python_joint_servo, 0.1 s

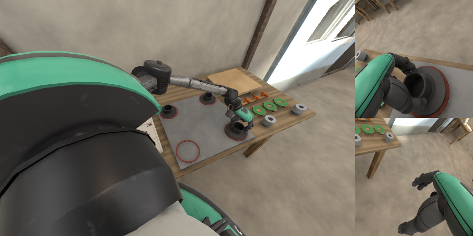R joints -24 120 26 111 94 -43 31, 512 -290 324, 0 0 -100, 98 18 0, 84, tips 15 -3 125, 24 96 126, 6 97 125, -10 40 66, -21 40 59. L joints 70 45 -91 76 104 -37 -42, 547 168 46, 0 0 -100, -52 86 0, 51, tips 16 -12 125, 24 -78 125, 6 -79 125, -10 -43 56, -22 -41 51. Torso joints 314. Base. Head 52 48. Camera 73 62 588, 37 53 -77, 79 -61 -5
right.servo_j([-0.424, 2.087, 0.452, 1.931, 1.647, -0.752, 0.543])
right.gripper.move(0.084)
right.move_thumb(0.015, -0.003, 0.125)
right.move_index(0.024, 0.096, 0.126)
right.move_middle(0.006, 0.097, 0.125)
right.move_ring(-0.010, 0.040, 0.066)
right.move_little(-0.021, 0.040, 0.059)
left.servo_j([1.219, 0.785, -1.595, 1.318, 1.808, -0.648, -0.734])
left.gripper.move(0.051)
left.move_thumb(0.016, -0.012, 0.125)
left.move_index(0.024, -0.078, 0.125)
left.move_middle(0.006, -0.079, 0.125)
left.move_ring(-0.010, -0.043, 0.056)
left.move_little(-0.022, -0.041, 0.051)
torso.move(0.314)
base.move(0.000, 0.000, 0.000)
head.move(0.909, 0.839)

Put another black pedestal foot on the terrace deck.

right.move_thumb(0.015, -0.003, 0.124)
right.move_index(0.024, 0.097, 0.126)
right.move_ring(-0.010, 0.040, 0.065)
left.servo_j([1.219, 0.781, -1.594, 1.313, 1.809, -0.648, -0.735])
left.gripper.move(0.036)
left.move_thumb(0.018, -0.046, 0.117)
left.move_index(0.022, -0.060, 0.122)
left.move_middle(0.006, -0.062, 0.121)
left.move_ring(-0.011, -0.042, 0.056)
left.move_little(-0.021, -0.041, 0.051)
head.move(0.906, 0.838)
